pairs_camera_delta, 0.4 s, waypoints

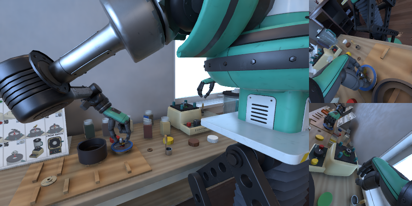R 311 -46 958, -23 94 25, -97 -24 0, 10, tips 15 35 124, 21 59 125, 4 60 125, -12 60 122, -27 62 109. L -137 150 622, 3 97 23, -100 3 3, 15, tips 15 -25 125, 15 -68 125, 7 -43 70, -10 -40 65, -22 -39 56. Base. Camera 343, -3 -97 -24

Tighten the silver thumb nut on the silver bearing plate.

R: position x=+0 y=+0 z=+0 grip=+1 thumb thumb_x=+0 thumb_y=+0 thumb_z=+0 index index_x=+0 index_y=+0 index_z=+0 middle middle_x=+0 middle_y=+0 middle_z=+0 ring ring_x=+0 ring_y=+0 ring_z=+0 little little_x=+0 little_y=+0 little_z=+0 | L: position x=-1 y=-6 z=-1 rotation rx=-0.3 ry=-7.9 rz=-1.9 thumb thumb_x=+0 thumb_y=+0 thumb_z=+0 index index_x=+0 index_y=+0 index_z=+0 middle middle_x=+0 middle_y=+0 middle_z=+3 ring ring_x=+0 ring_y=+0 ring_z=+2 little little_x=+0 little_y=+0 little_z=+3 | base forward=+0 left=+0 turn_left=+0.0
